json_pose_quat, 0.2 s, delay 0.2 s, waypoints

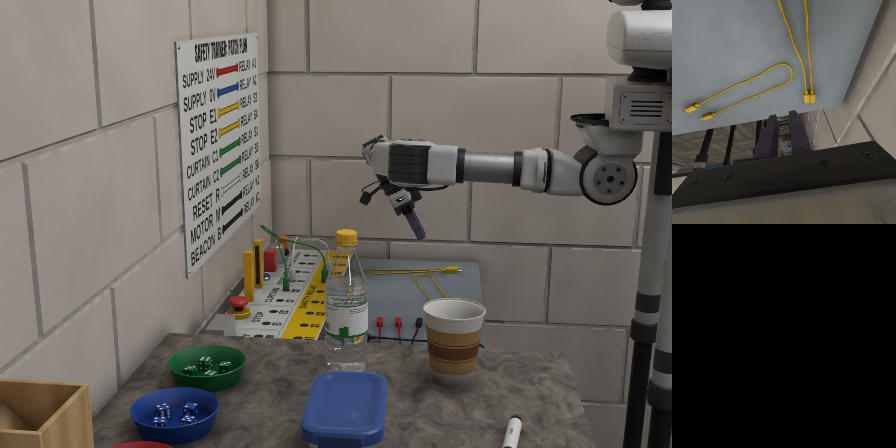R 629 -317 116, -46 -7 -89, 15 -99 0, 16. Base. Camera 362 1634 641, 23 -94 -25, -97 -24 0
{"arm": {"position": [0.629, -0.317, 0.116], "rotation": [0.017, 0.969, 0.074, -0.237], "gripper": 0.016}, "base": [0.000, 0.000, 0.000]}

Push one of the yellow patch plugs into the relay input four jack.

{"arm": {"position": [0.583, -0.364, 0.056], "rotation": [0.025, 0.950, 0.076, -0.301]}}
